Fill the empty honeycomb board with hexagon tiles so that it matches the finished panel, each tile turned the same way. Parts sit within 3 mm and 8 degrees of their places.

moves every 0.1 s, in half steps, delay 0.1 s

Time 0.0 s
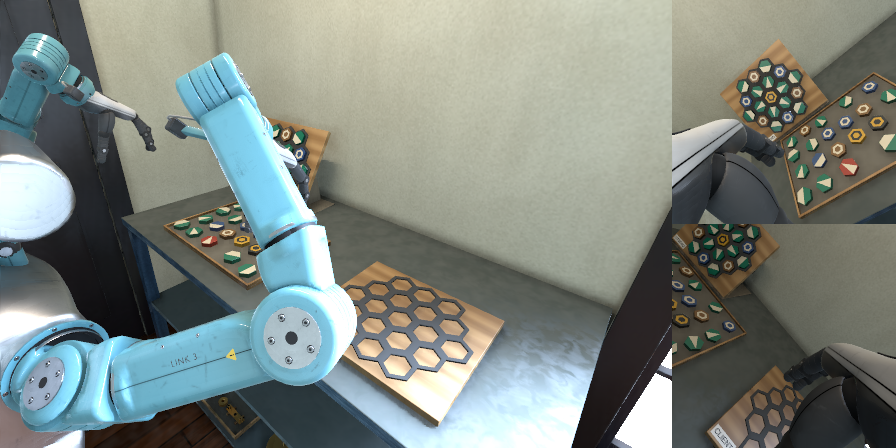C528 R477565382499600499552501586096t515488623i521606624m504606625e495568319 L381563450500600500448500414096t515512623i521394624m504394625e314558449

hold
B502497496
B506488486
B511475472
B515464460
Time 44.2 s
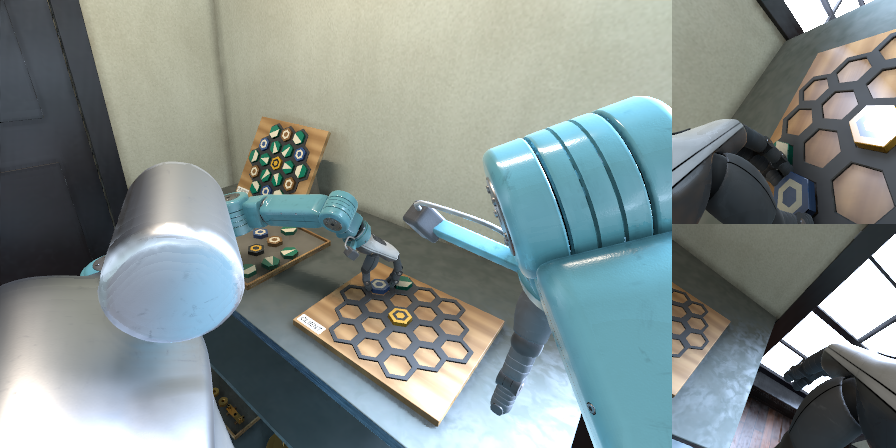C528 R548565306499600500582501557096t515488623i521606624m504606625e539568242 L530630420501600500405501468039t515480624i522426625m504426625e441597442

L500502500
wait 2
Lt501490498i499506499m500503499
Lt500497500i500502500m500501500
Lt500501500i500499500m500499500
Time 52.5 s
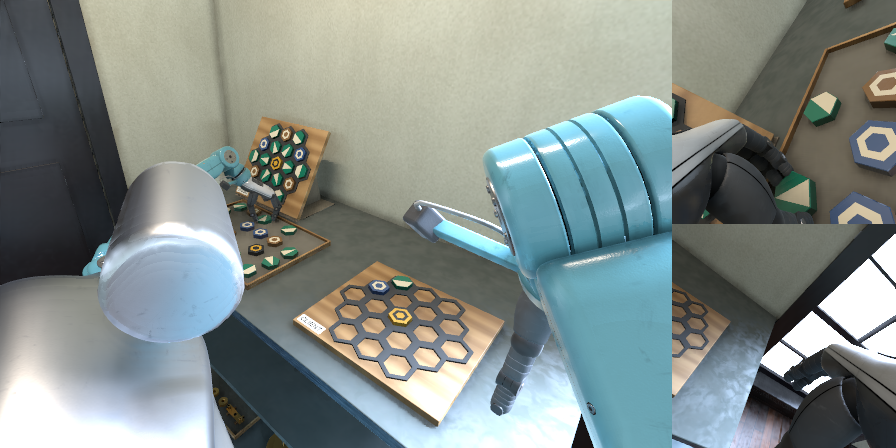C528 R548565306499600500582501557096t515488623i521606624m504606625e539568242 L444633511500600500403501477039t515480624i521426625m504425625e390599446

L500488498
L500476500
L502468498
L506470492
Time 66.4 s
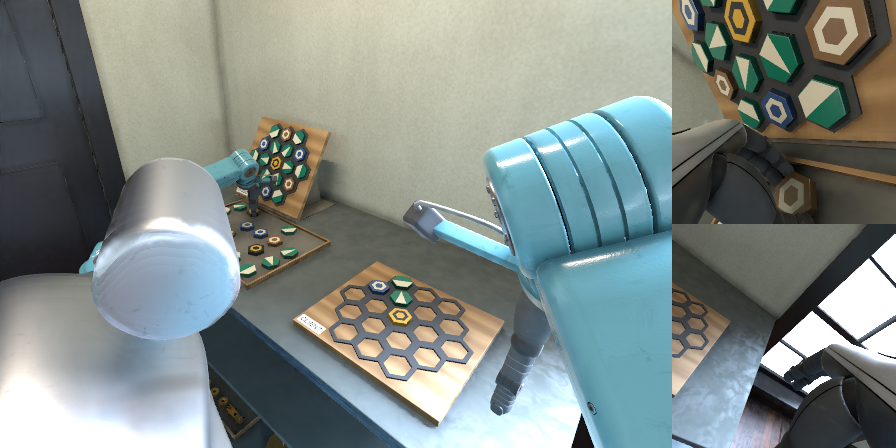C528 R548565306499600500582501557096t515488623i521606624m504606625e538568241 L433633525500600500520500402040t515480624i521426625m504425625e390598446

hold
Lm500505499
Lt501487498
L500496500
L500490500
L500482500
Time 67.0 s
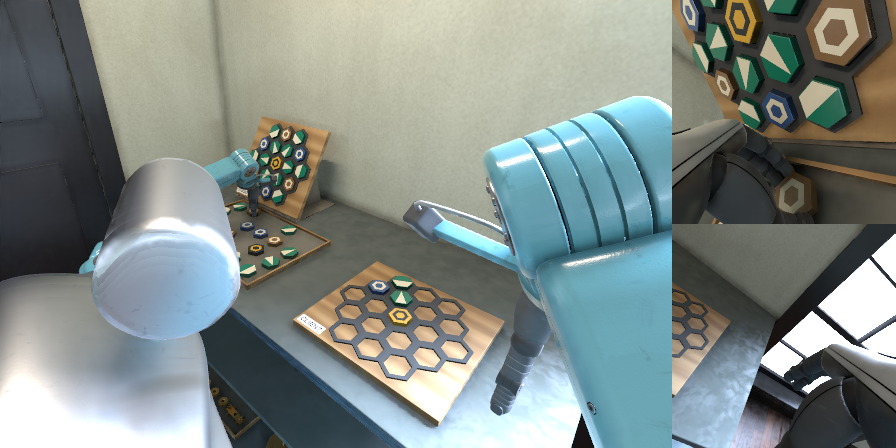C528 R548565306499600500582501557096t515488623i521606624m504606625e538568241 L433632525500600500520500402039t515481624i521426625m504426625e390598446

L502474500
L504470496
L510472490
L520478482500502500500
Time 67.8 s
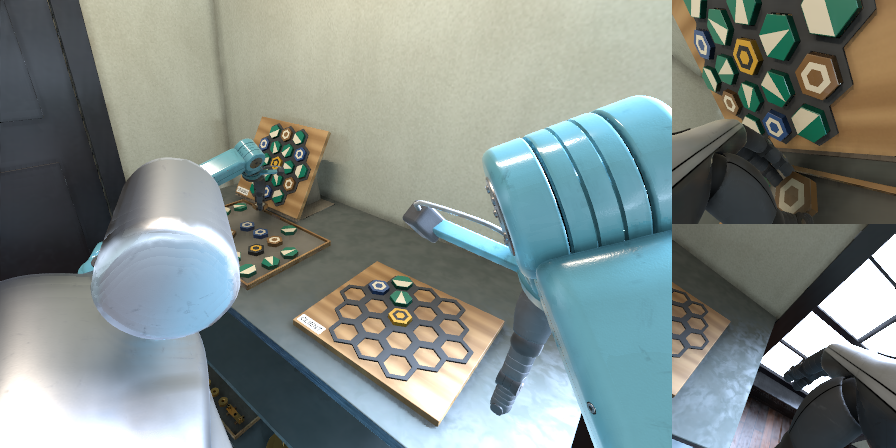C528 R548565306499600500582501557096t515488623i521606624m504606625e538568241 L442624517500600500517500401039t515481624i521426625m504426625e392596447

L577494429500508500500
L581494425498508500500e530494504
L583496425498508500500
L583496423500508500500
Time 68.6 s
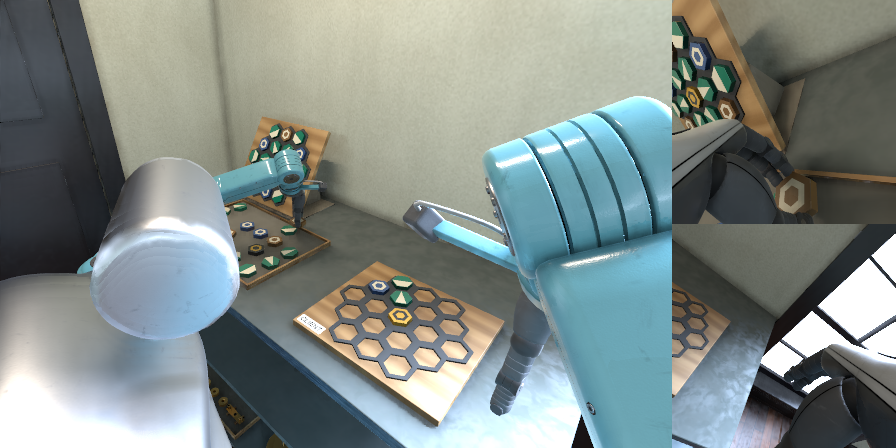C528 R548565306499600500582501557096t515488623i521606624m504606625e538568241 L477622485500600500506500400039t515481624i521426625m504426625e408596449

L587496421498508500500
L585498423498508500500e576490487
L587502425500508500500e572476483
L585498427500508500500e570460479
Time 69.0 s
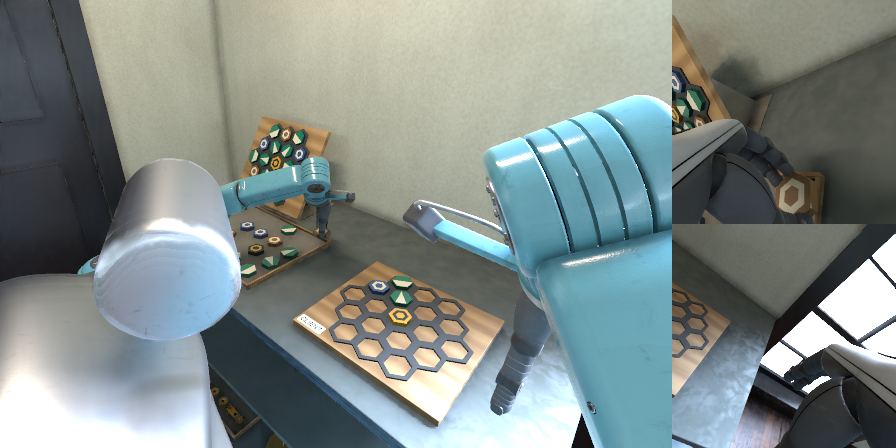C528 R548565306499600500582501557096t515488623i521606624m504606625e538568241 L496621469500600500500500400039t515481624i521426625m504426625e424595447

L585496427500510500500e570456473
L583494427498508500500e572464467
L583496425498508498500e572468461
L583502425500508498500
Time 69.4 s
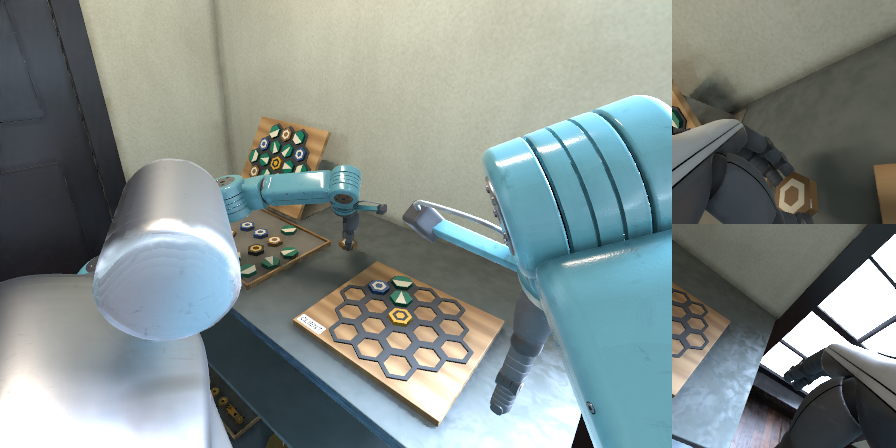C528 R548565306499600500582501557096t515488623i521606624m504606625e538568241 L514620452499600499494499400039t515481624i521426625m504426625e440587441

L583500425500508500500e576488449
L583504423500508500500
L585504423500508498500
L583504427500508498500
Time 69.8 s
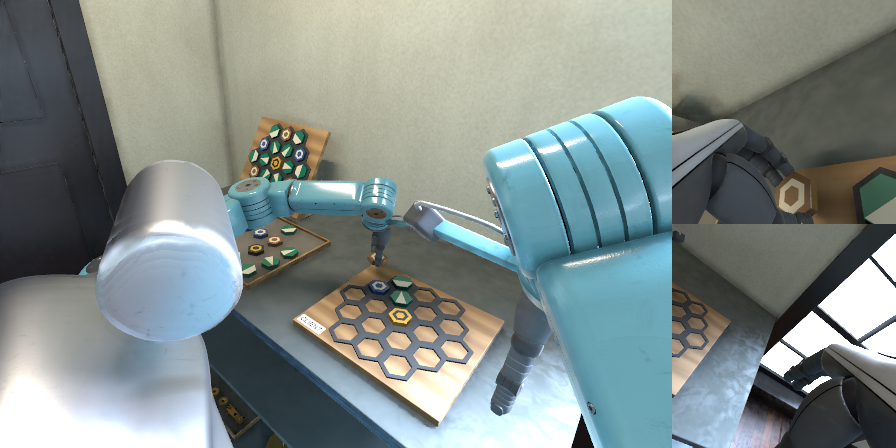C528 R548565306499600499582501557096t515488623i521606624m504606625e538568241 L532621436499600499488499401039t515481624i521426625m504426625e457584430

L579504433500508500500e567496421
L571504441500508500500
L560504449500506498500
L548506458502504498500
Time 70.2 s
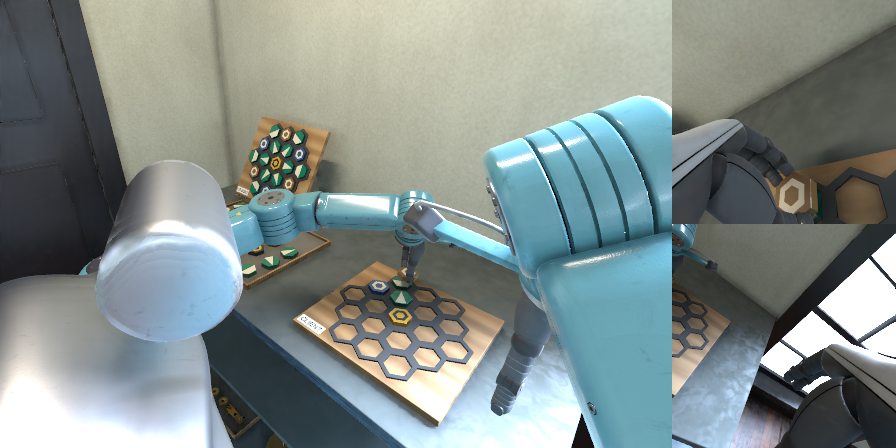C528 R548565306499600500582501557096t515488623i521606624m504606625e538568241 L548622422499600499482499402039t515480624i521426625m504426625e471583413

L536508468502504498500
L524510478
L516514486500502498500
L508518492500502500500
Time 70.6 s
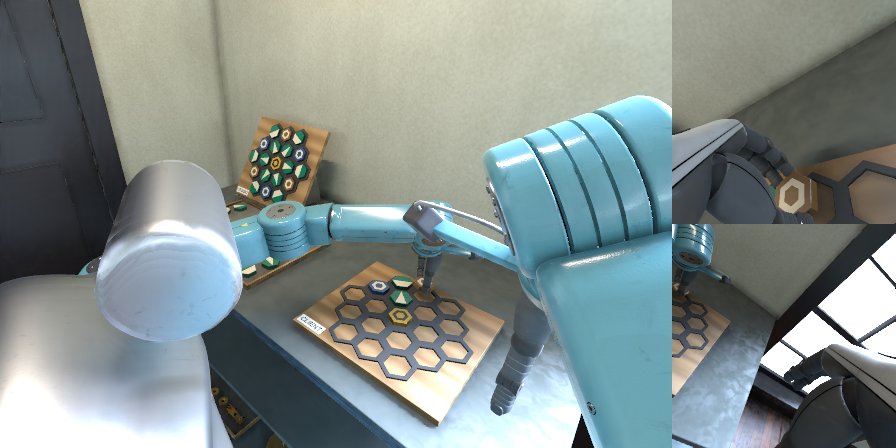C528 R548565306499600499582501557096t515488623i521606624m504606625e538568241 L555624416500600500480500402039t515480624i521426625m504426625e478585402

L504520498
L502518500
L500512502
L498508502
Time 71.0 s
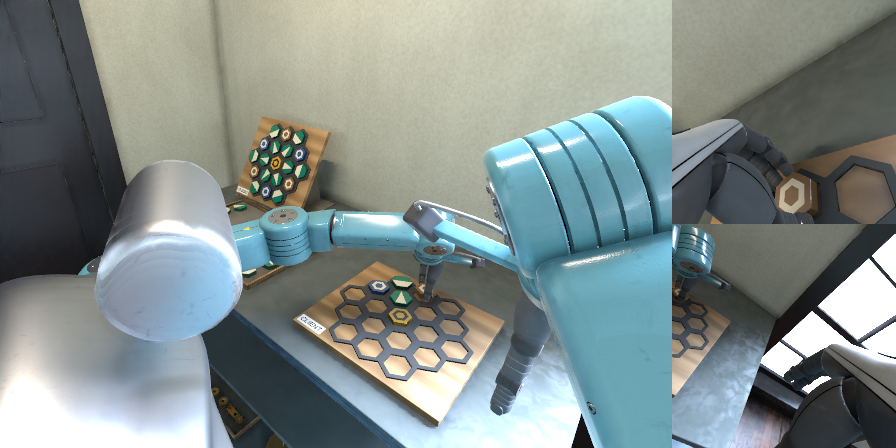C528 R548565306499600500582501557096t515488623i521606624m504606625e538568241 L556628415499600500479500402039t515480624i521426625m504426625e479587401

hold
L500500500
hold
hold
L500500500500498500500
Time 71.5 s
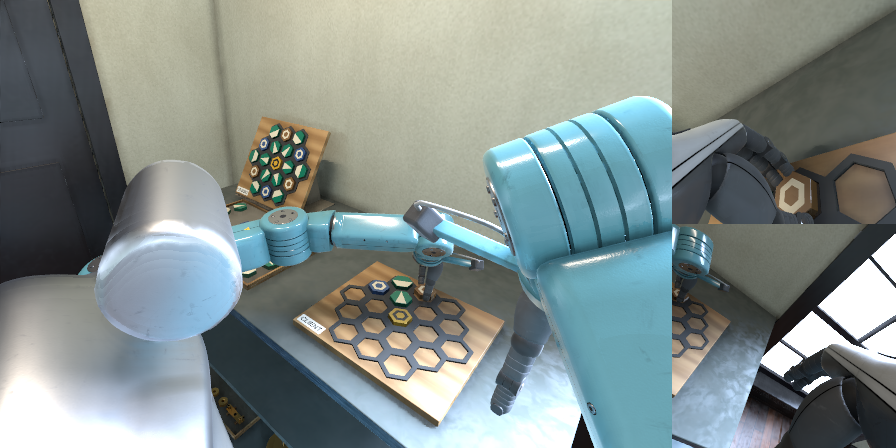C528 R548565306499600500582501557096t515488623i521606624m504606625e538568241 L556629416500600500480500402039t515480624i521426625m504426625e478588401

L500500500502496498500t502487498i499509498
L500502500502496498500
hold
L500502498
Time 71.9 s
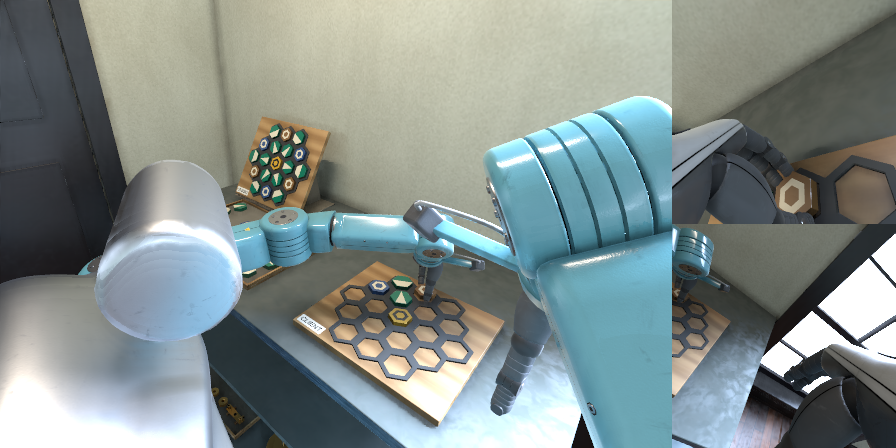C528 R548565306499600500582501557096t515488623i521606624m504606625e538568241 L556629416500600501482501402039t516481624i521427625m504426625e479588401

L500502498
L500502500
L500502500
L500502500
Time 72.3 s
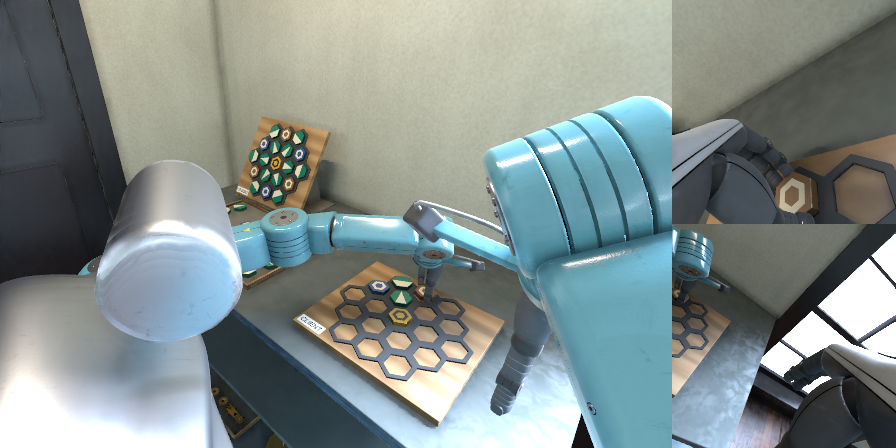C528 R548565306499600500582501557096t515488623i521606624m504606625e538568241 L556629416500600501482501402039t516481624i521427625m504427625e479588401

hold
hold
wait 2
L498502500500502500500
L498502502500504500500
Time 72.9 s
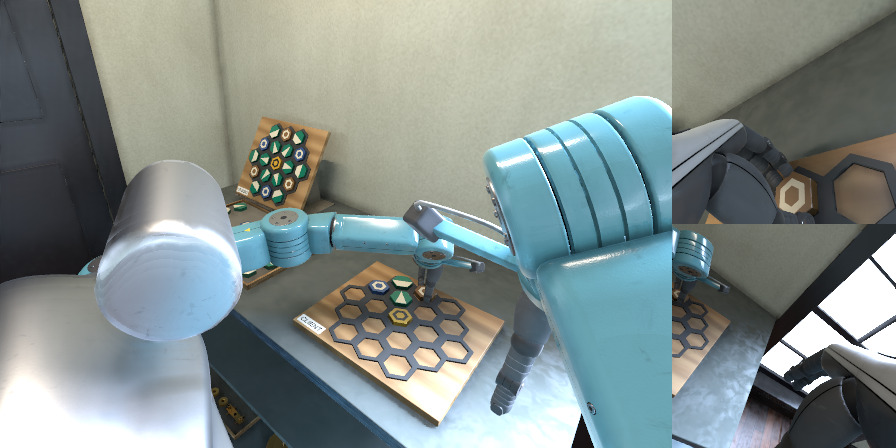C528 R548565306499600500582501557096t515488623i521606624m504606625e538568241 L556629416500600501482501402039t516481624i521427625m504427625e479588401

hold
L500502500
hold
Lt500487497
hold
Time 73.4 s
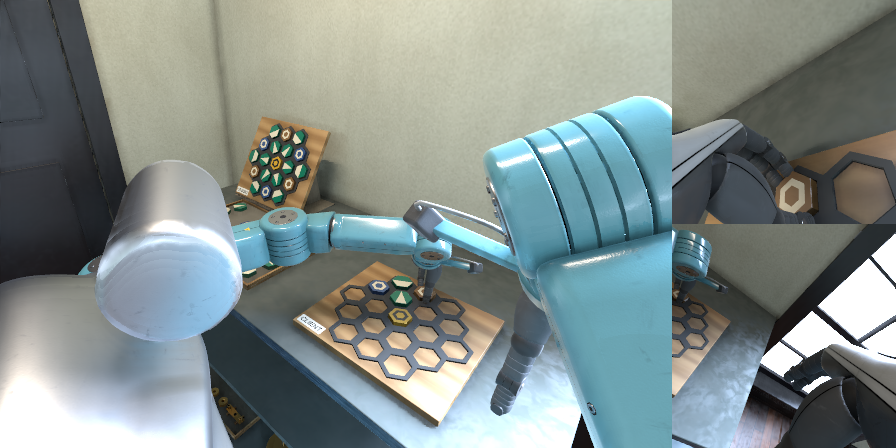C528 R548565306499600500582501557096t515488623i521606624m504606625e538568241 L556630416501600501480501402039t516481624i521427625m504427625e478589402

hold
Lt500493499i500504499m500502499
Lt501500500i500500501m500501500
Lt500501500i500499500m500499500
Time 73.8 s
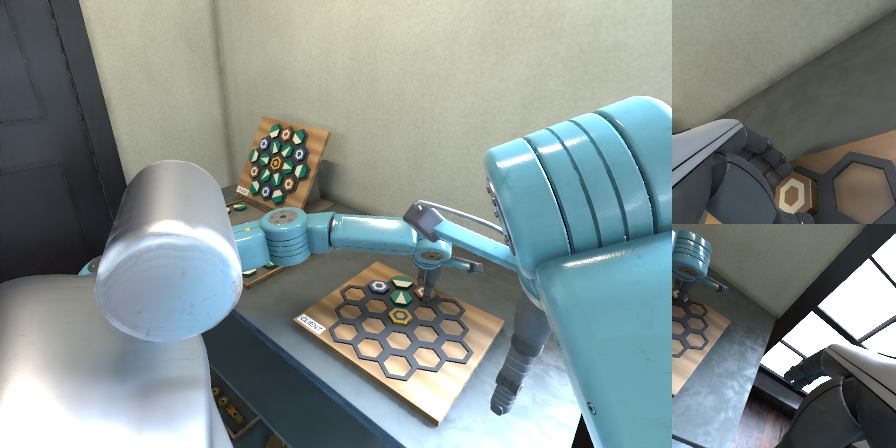C528 R548565306499600500582501557096t515488623i521606624m504606625e538568241 L556630416501600500480501402039t516481624i521427625m504426625e478589402

Lt500502500i500499500m500498500
Lt500502500i500498499m500498500
Lt500502500i500497500m500497500
Lt500502500m500498500
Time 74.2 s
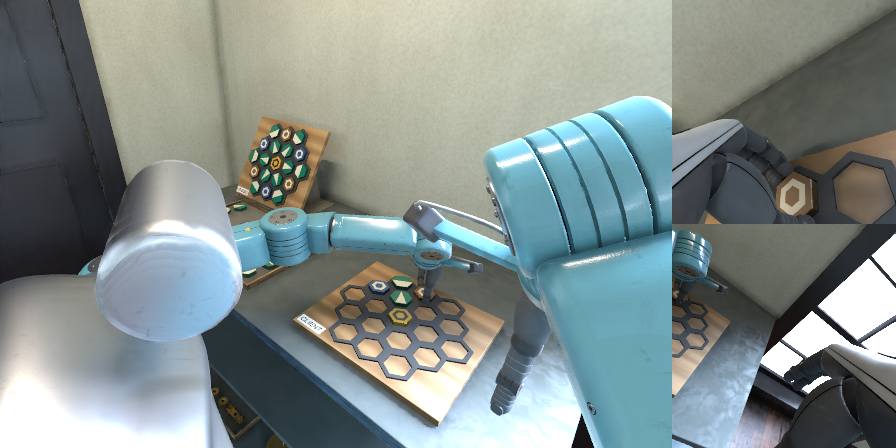C528 R548565306499600500582501557096t515488623i521606624m504606625e538568241 L556630416501600501480501402044t516483624i521425625m504424625e478589402

hold
Lm500499500
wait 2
L500494500
L498488500t499500500
L498480500
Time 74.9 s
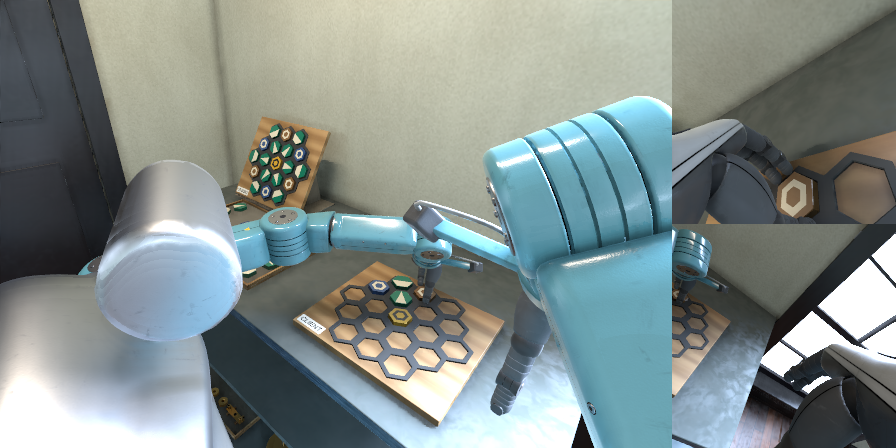C528 R548565306499600500582501557096t515488623i521606624m504606625e538568241 L556629416500600501480501402048t516485624i521422625m504422625e478588402

L498474502
L494474504500502500500e494480502
L486480510500506502500
L474486520500510500500
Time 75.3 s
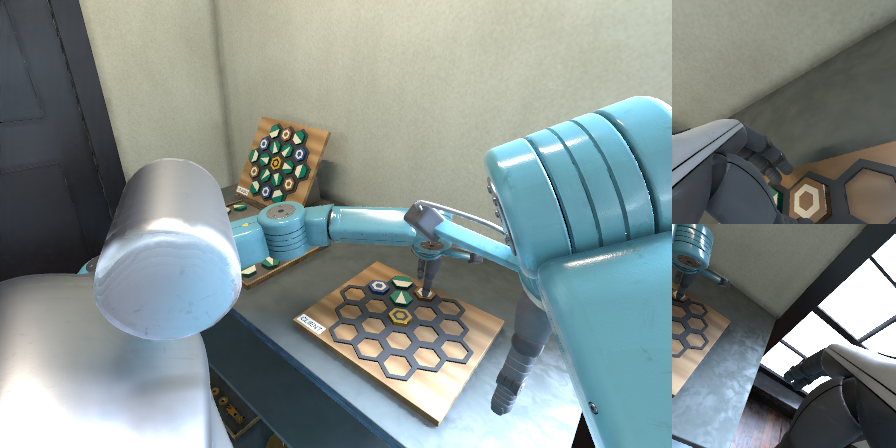C528 R548565306499600500582501557096t515488623i521606624m504606625e538568241 L555625416500600500480500402048t515485624i521422625m504422625e477585402

L462494530500512500500
L446492540500516500500
L432490543498520500500
L418494549498522500500e413496595
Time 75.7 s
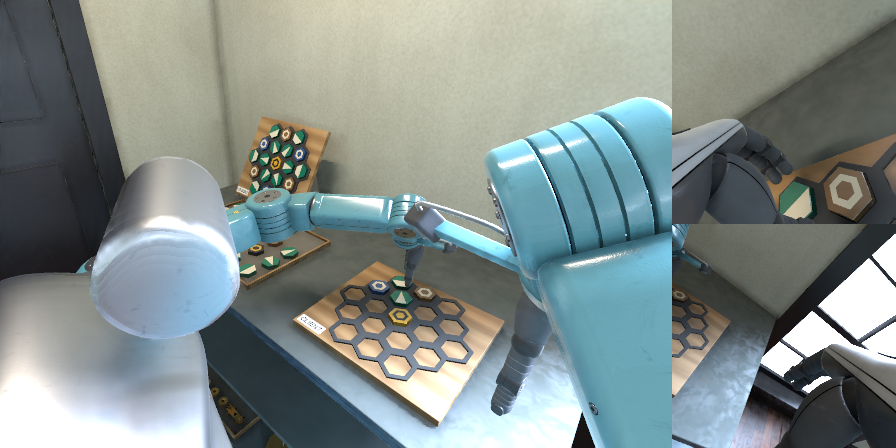C528 R548565306499600500582501557096t515488623i521606624m504606625e538568241 L545622423501600501469501405048t515485624i521422625m504422625e469584417

L410498555500524502500
L407496559500526502500
L409496559498528502500
L411496559498528502500
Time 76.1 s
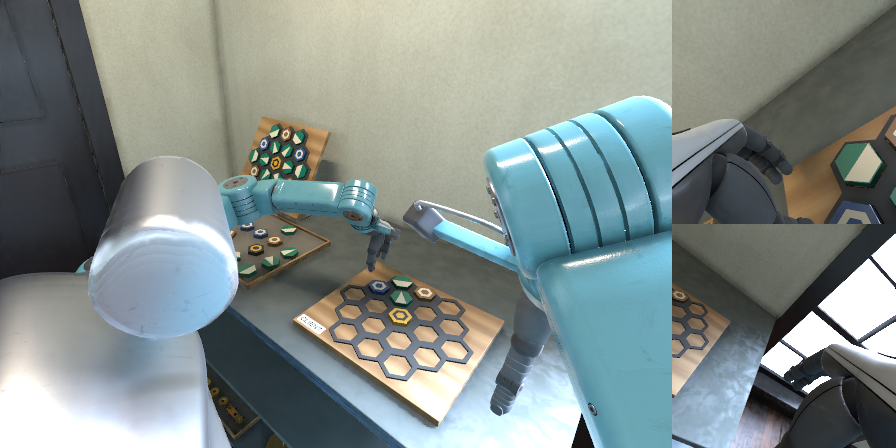C528 R548565306499600500582501557096t515488623i521606624m504606625e538568241 L526621435501600501452501412048t515485624i521422625m504422625e448585436

L413498559498526502500e390508545
L415500559500526502500
L413498561500526500500
L411498561498526500500
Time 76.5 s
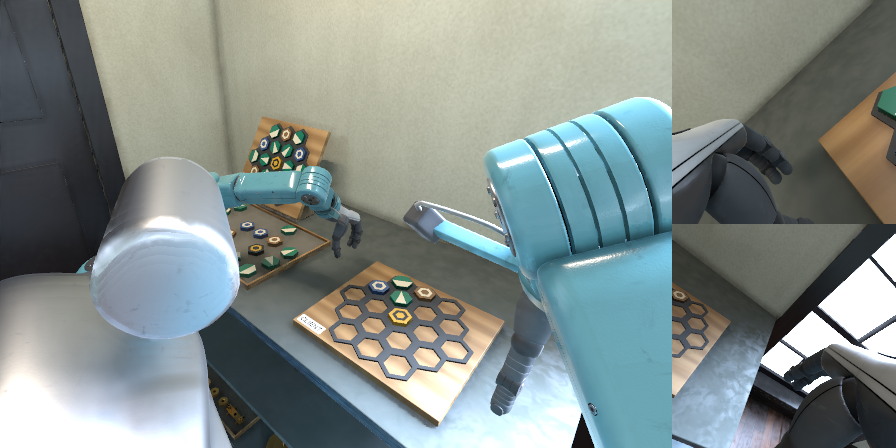C528 R548565306499600500582501557096t515488623i521606624m504606625e538568241 L507621447500600501435501424048t515485624i521422625m504422625e424587446

L411500559498526502500
L414500555500526502500
L414500553500526500500
L410502555500526500500
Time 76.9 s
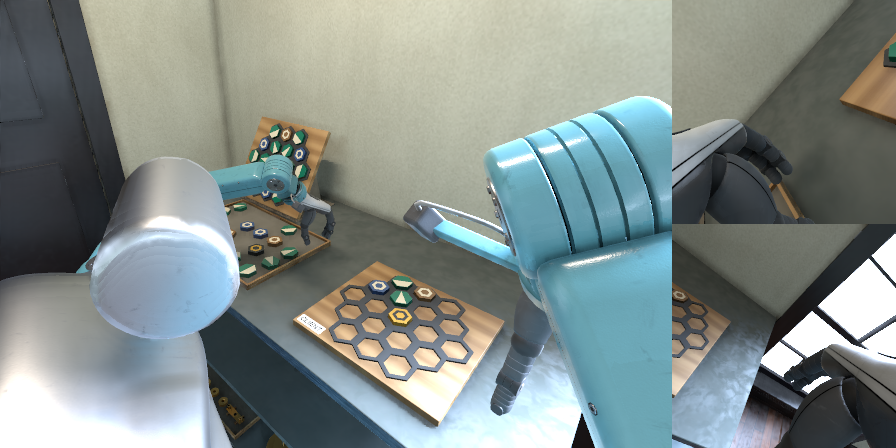C528 R548565306499600500582501557096t515488623i521606624m504606625e538568241 L488620460500600500421500438048t515485624i521422625m504422625e401591448

L407504561500526500500
L407504563500526502500
L409504561500526502500
L417504557500526500500
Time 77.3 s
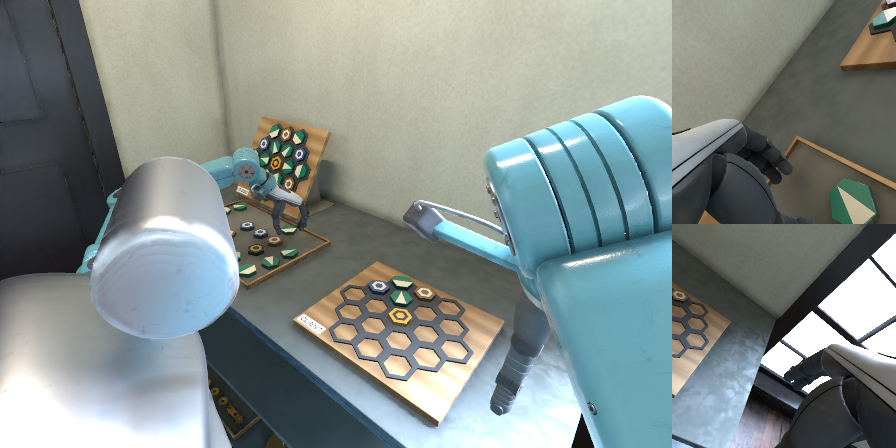C528 R548565306499600500582501557096t515488623i521606624m504606625e538568241 L468621472500600500411500455048t515485624i521422625m504422625e382594444

L426506551500524500500
L436506545500520502500
L444506538500516502500
L456508528500514500500
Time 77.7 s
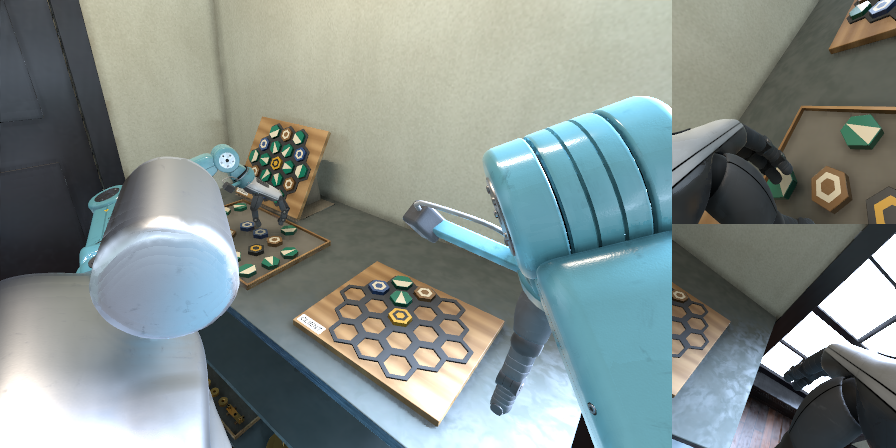C528 R548565306499600500582501557096t515488623i521606624m504606625e538568241 L453622483500600500405500470048t515485624i521422625m504422625e373595440

L466510520500510500500
L478514512500506502500
L488518508
L494520504
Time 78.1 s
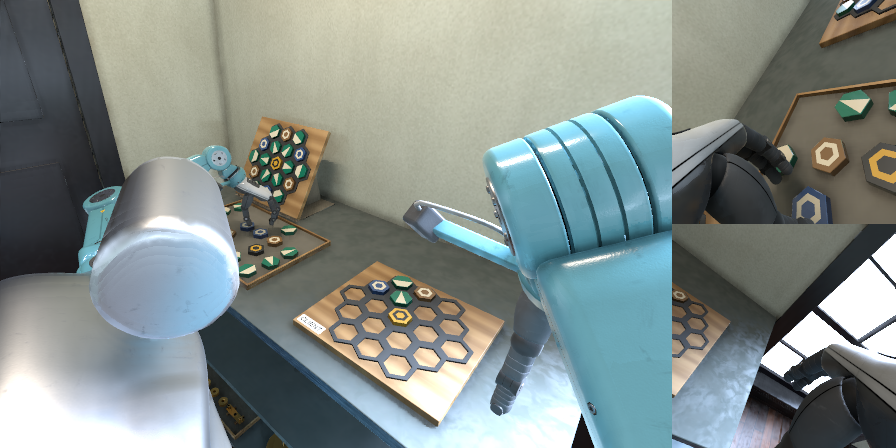C528 R548565306499600500582501557096t515488623i521606624m504606625e538568241 L446625487500600500403500476048t515485624i521422625m504422625e371595439

L498520502500500500500
L500514500
L500510500
hold
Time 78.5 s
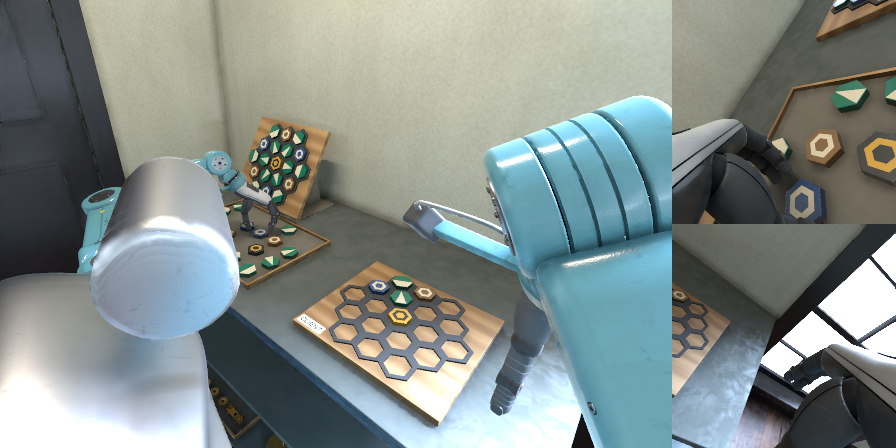C528 R548565306499600500582501557096t515488623i521606624m504606625e538568241 L446628487500600500403500476048t515485624i521422625m504422625e370595438

hold
hold
L500502500t500501500i500498500m500498500
L500504498
L500508498
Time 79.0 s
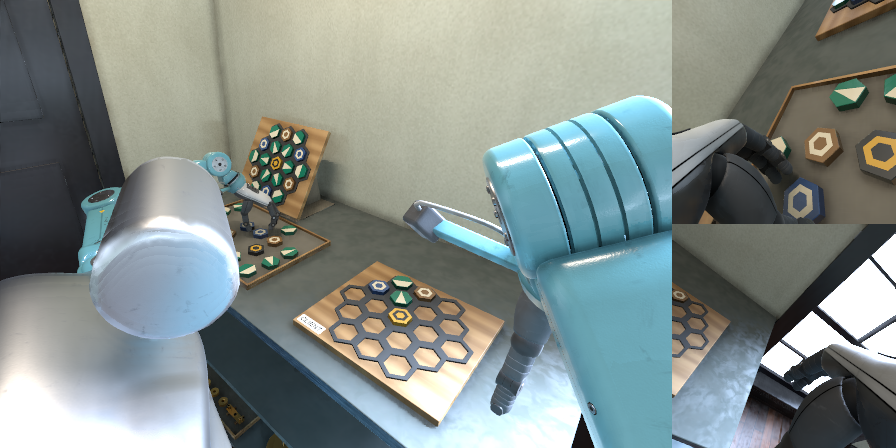C528 R548565306499600500582501557096t515488623i521606624m504606625e538568241 L446629487500600500403500476049t515485624i521421625m504421625e370596438

L500508500
L500510502
L500510500
L500510500
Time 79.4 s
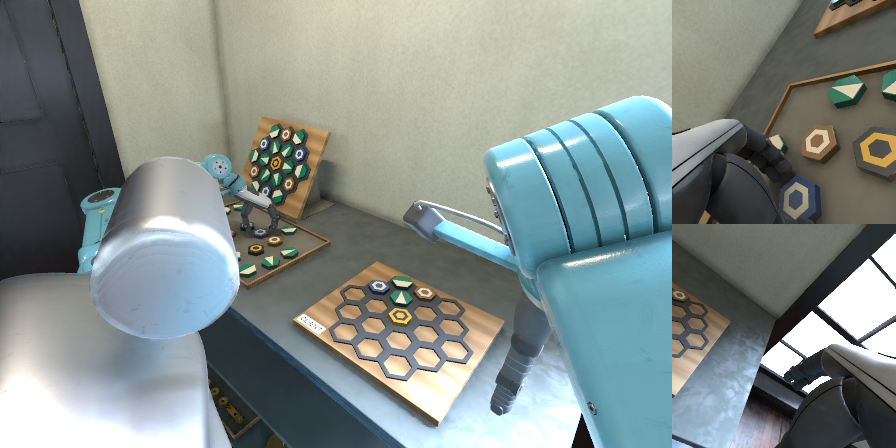C528 R548565306499600500582501557096t515488623i521606624m504606625e538568241 L446631487500600500403500476051t515486624i521420625m504420625e370596438

L500510500
L500508502
L500506500
L500504500
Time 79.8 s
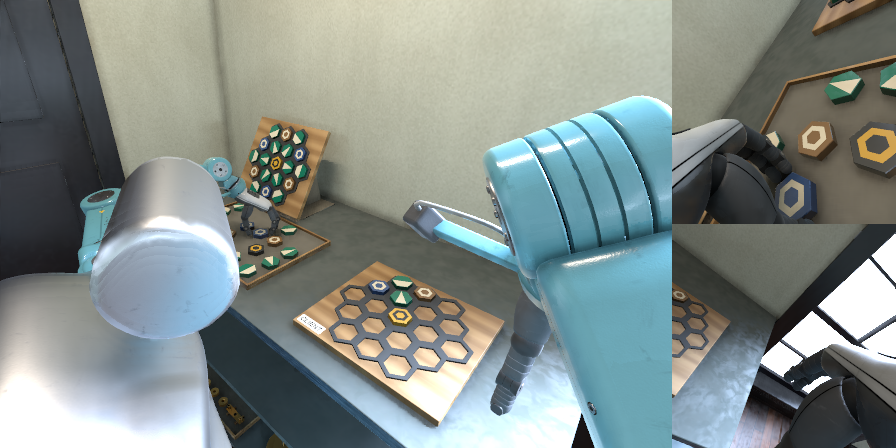C528 R548565306499600500582501557096t515488623i521606624m504606625e538568241 L446633487500600500403500476051t515486624i521420625m504420625e369596438

hold
hold
Lt500497500i500503500m500503500
Lt500495500i500505500m500505500
Lt500495500i500505500
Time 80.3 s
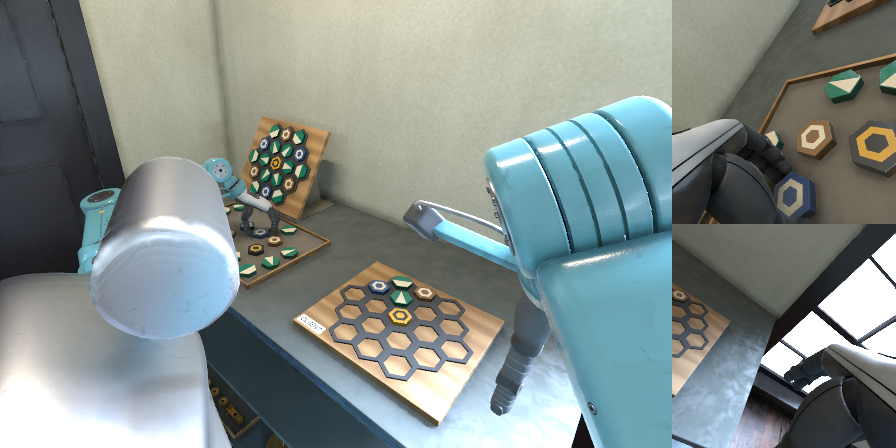C528 R548565306499600500582501557096t515488623i521606624m504606625e538568241 L446633487500600500403500476048t515485624i521422626m504421625e369596438

Lt500496500i500505500m500505500
Lt500501500i500505500m500505500
Lt501500500i500501500m501500500
Lt501494499i500503499m500500499
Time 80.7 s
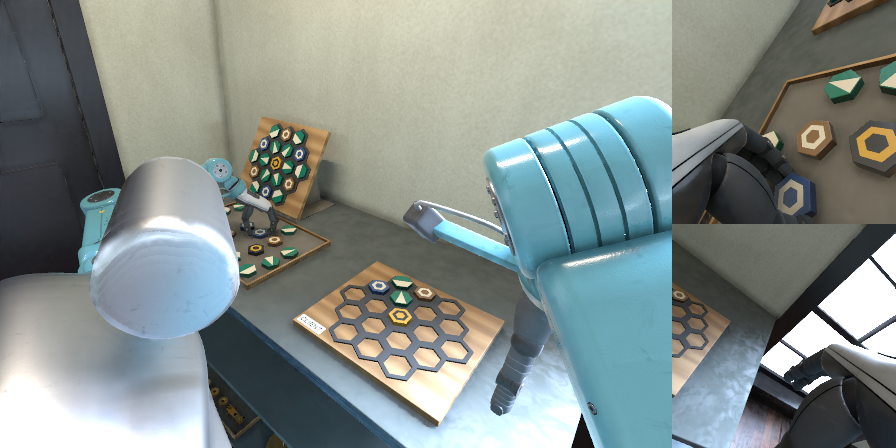C528 R548565306499600500582501557096t515488623i521606624m504606625e538568241 L446633487500600500403500476042t515483624i521427626m504427625e369596438

Lt501487498i500505499m500501499
Lt501485497i500508498m500504499
Lt500487498
Li500509498m500505499
hold
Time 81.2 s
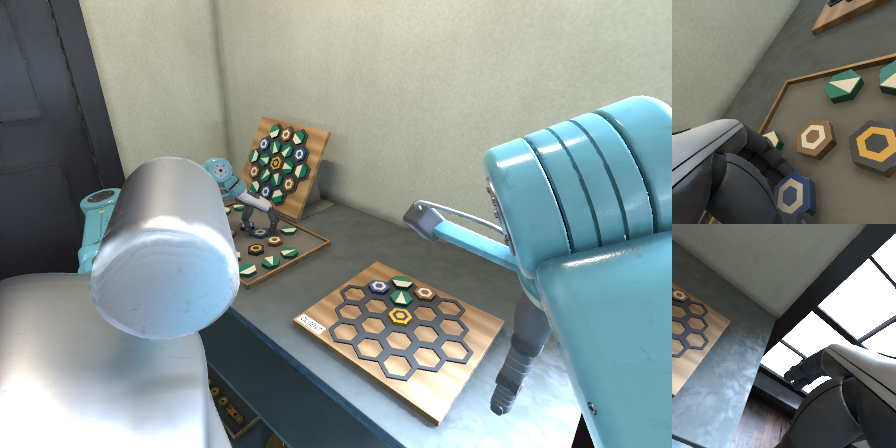C528 R548565306499600500582501557096t515488623i521606624m504606625e538568241 L446633487500600500403500476039t515480624i521426625m504426625e369596438

Lt501487498
hold
L500494500
L500488500
L500476500
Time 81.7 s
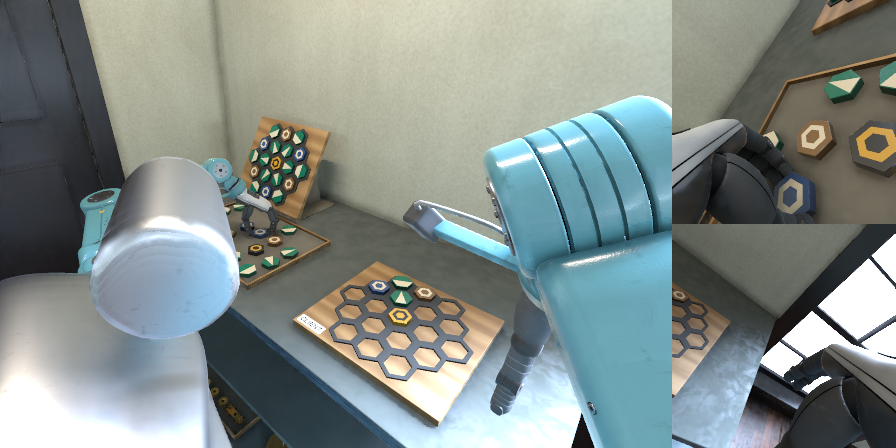C528 R548565306499600500582501557096t515488623i521606624m504606625e538568241 L446633487500600500403500476039t515481624i521427625m504426625e369596438

L502470498
L508470494
L514474488
L526482478
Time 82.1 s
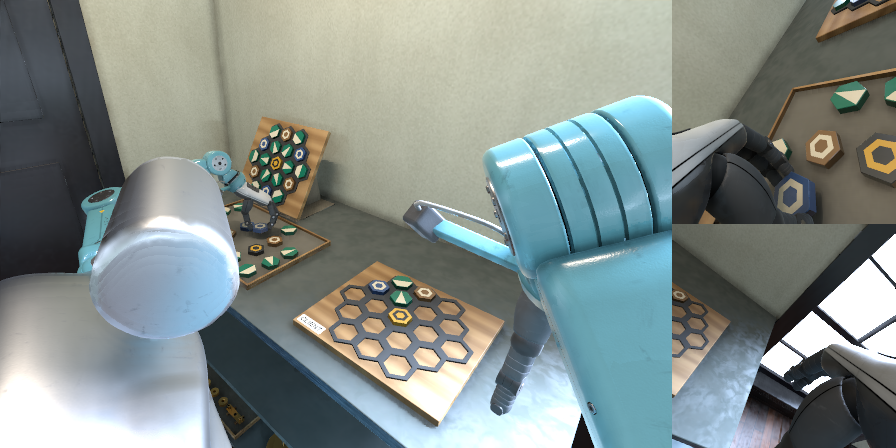C528 R548565306499600500582501557096t515488623i521606624m504606625e538568241 L446628487500600500403500476039t515481624i521427625m504426625e370595438

L538486470
L552490458
L562492449500498500500
L571492441
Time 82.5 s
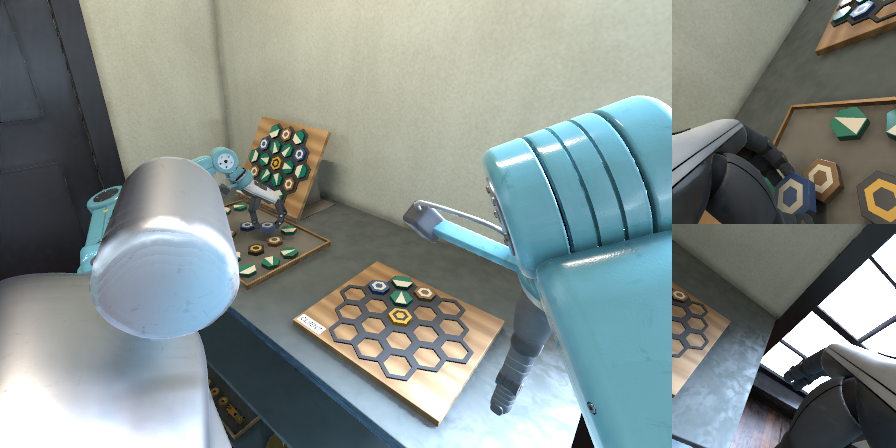C528 R548565306499600500582501557096t515488623i521606624m504606625e538568241 L454624480500600500403500476039t515481624i521427625m504426625e373595440

L577492435500498498500
L581494431
L583494431500498500500
L583496431500498500500e560492521
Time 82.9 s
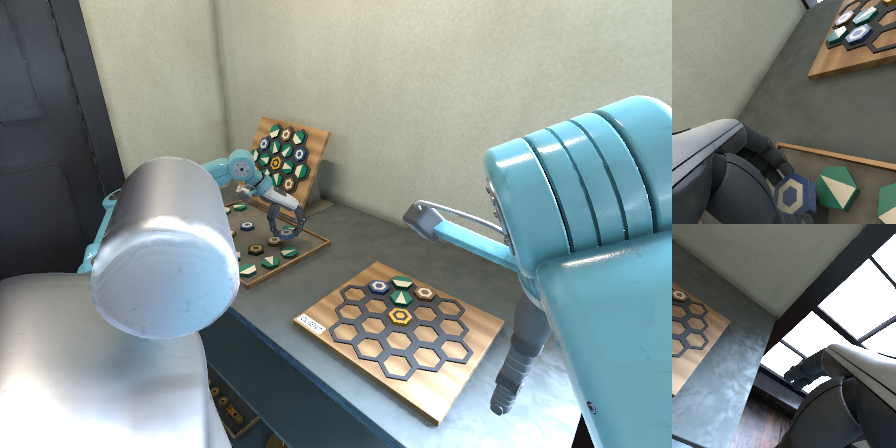C528 R548565306499600499582501557096t515488623i521606624m504606625e538568241 L471622467500600500403500475039t515481624i521427625m504426625e381595443

L581496429
L581494429500498498500
L581496431
L583498431500498500500
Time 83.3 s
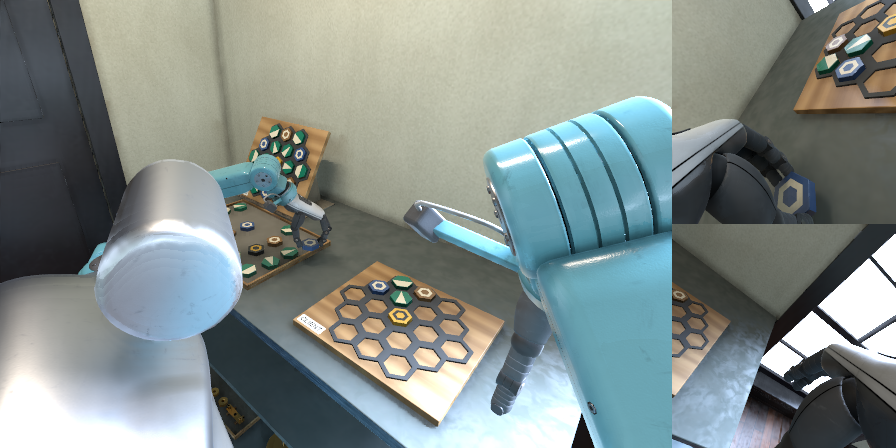C528 R548565306499600499582501557096t515488623i521606624m504606625e538568241 L488622452500600500404500473039t515481624i521427625m504426625e395594447

L585498433500498500500
L585496431
L585496431500498498500
L585498431e594486481
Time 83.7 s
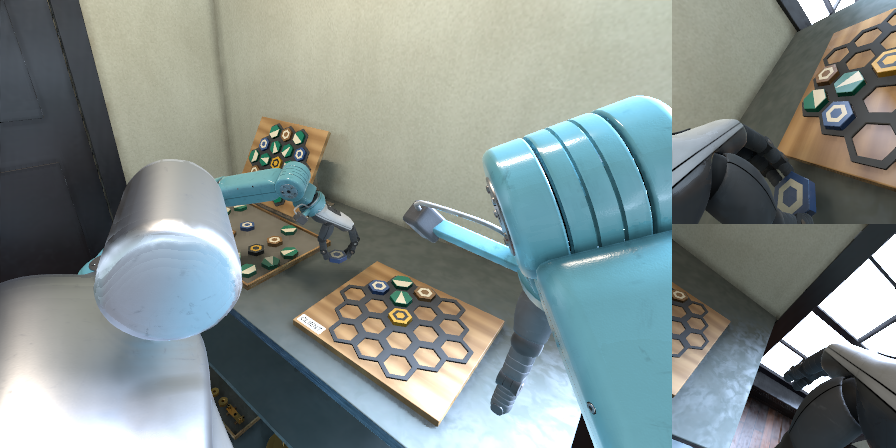C528 R548565306499600499582501557096t515488623i521606624m504606625e538568241 L506621437500600500404500472039t515481624i522427625m504426625e415593448

L581500433500498500500
L579502433500498500500
L579506435500498500500
L581504435500498498500
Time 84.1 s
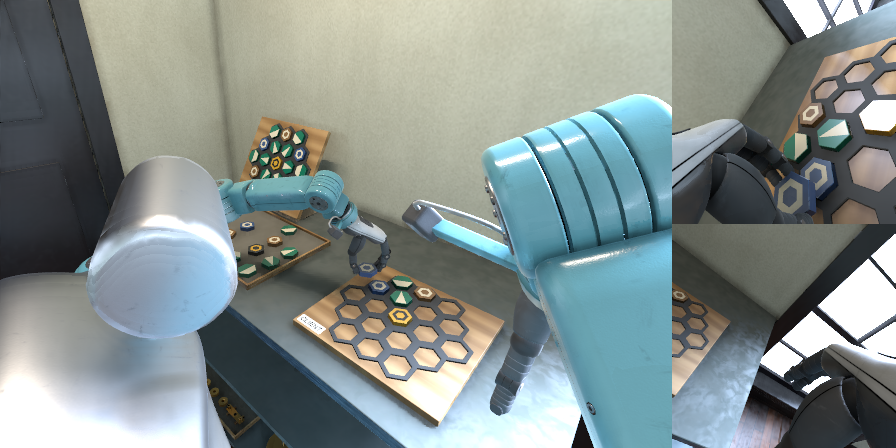C528 R548565306499600500582501557096t515488623i521606624m504606625e538568241 L524621422500600500405500470039t515481624i522427625m504426625e436590443

L581500433e584488451
L583500431500498498500
L583500433
L579502439502498498500
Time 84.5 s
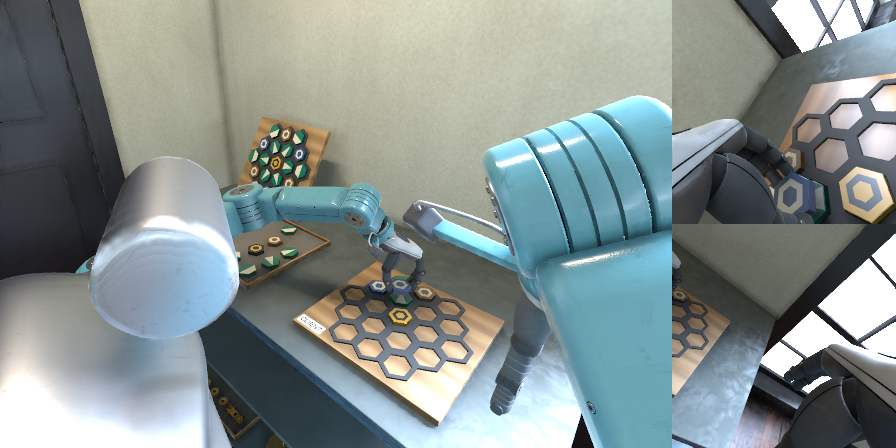C528 R548565306499600499582501557096t515488623i521606624m504606625e538568241 L542621408500600500405500469039t515481624i522427625m504426625e454588432

L570504447
L560504455500498498500
L548504460e540492444
L538506468
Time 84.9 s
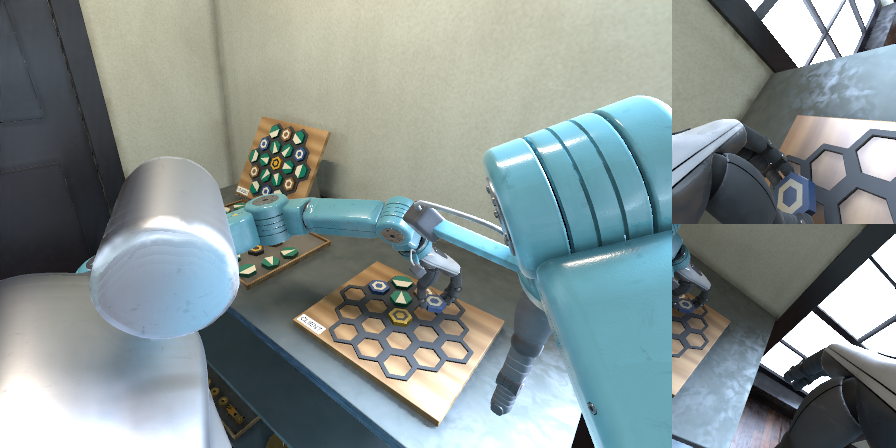C528 R548565306499600499582501557096t515488623i521606624m504606625e538568241 L557622396500600500405500467039t515481624i522427625m504426625e468588418

L528506476
L520514484
L512516490
L506518496
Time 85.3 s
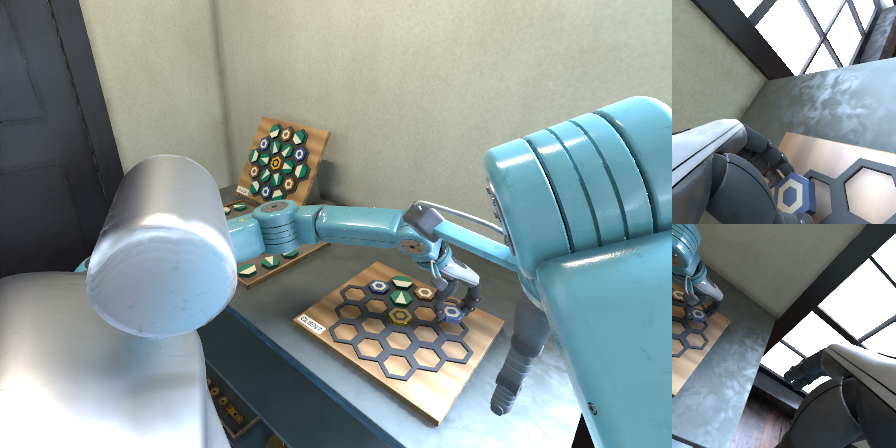C528 R548565306499600499582501557096t515488623i521606624m504606625e538567240 L564624390500600500406500467039t515481624i522427625m504426625e474588410

L502518498
L500516500500498500500
L500510500
hold
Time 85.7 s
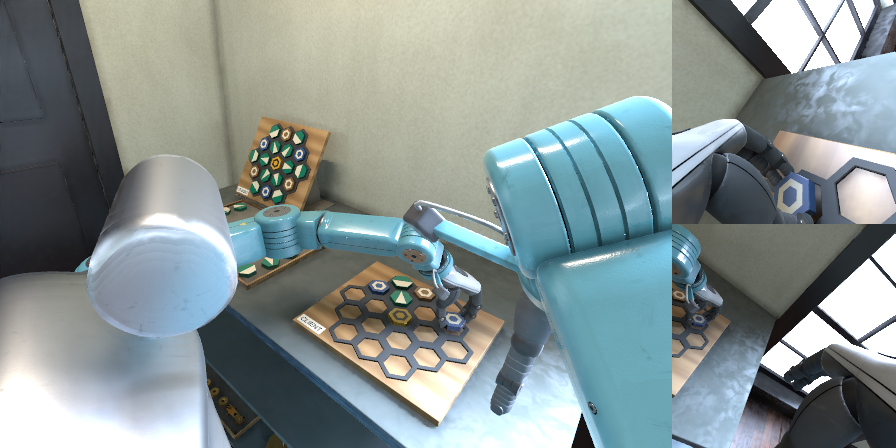C528 R548565306499600500582501557096t515488623i521606624m504606625e538567240 L565628390501600500406501467039t515481624i522427625m504426625e474590410

hold
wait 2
L500502500
hold
L500504500
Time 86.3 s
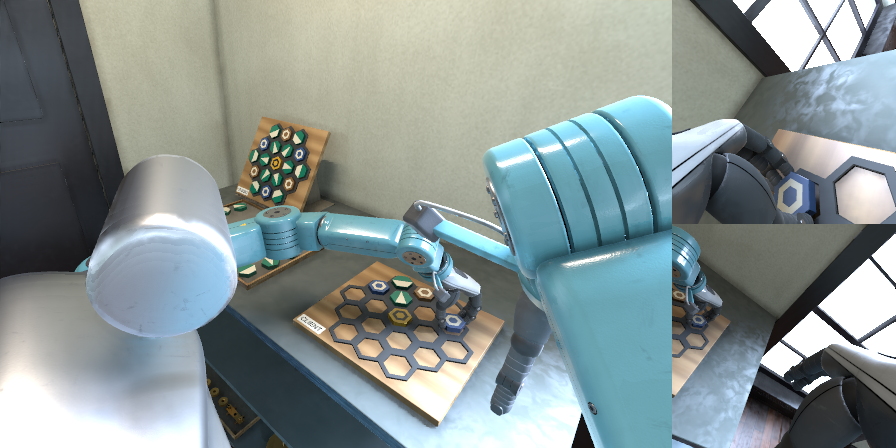C528 R548565306499600500582501557096t515488623i521606624m504606625e538567240 L565629390501600500406501466039t515481624i522427625m504426625e474590410

L500504500
L500504500
L500504500
hold
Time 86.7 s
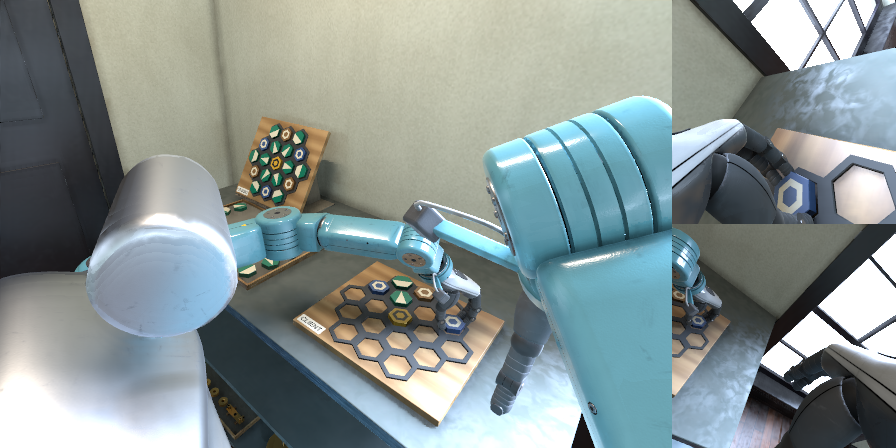C528 R548565306499600500582501557096t515488623i521606624m504606625e538567240 L565629390501600500406501466039t515481624i522427625m504426625e474591410

L500502498
hold
hold
L500500500
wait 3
L500500502
hold
hold
